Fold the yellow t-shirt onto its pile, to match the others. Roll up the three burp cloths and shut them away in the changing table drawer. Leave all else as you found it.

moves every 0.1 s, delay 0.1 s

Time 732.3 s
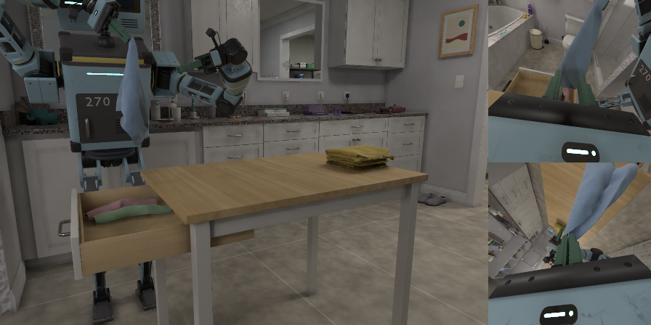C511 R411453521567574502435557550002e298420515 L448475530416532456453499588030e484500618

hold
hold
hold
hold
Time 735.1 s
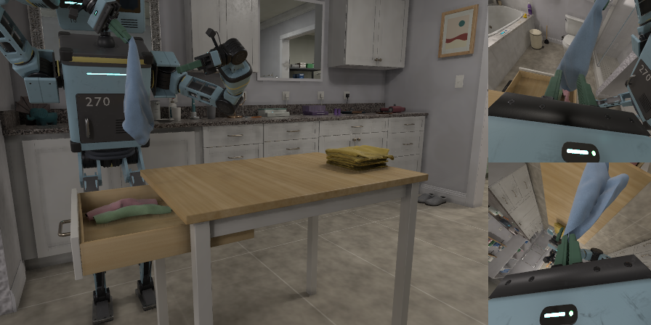C511 R411453521567574503435557550002e298420515 L448475530416532456453499588030e484500618

hold
hold
hold
hold
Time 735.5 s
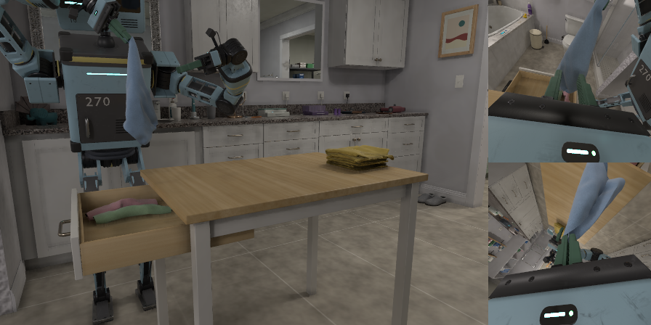C511 R411453521567574503435557550002e298420515 L448475530416532456453499588030e484500618

hold
hold
hold
hold
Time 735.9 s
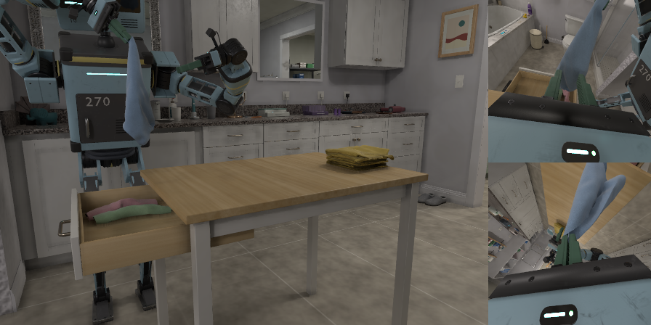C511 R411453521567574503435557550002e298420515 L448475530416532456453499588030e484500618

hold
hold
hold
hold
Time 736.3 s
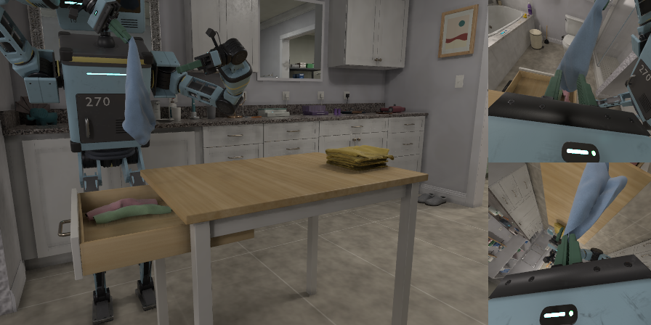C511 R411453521567574503435557550002e298420515 L448475530416532456453499588030e484500618

hold
hold
hold
hold
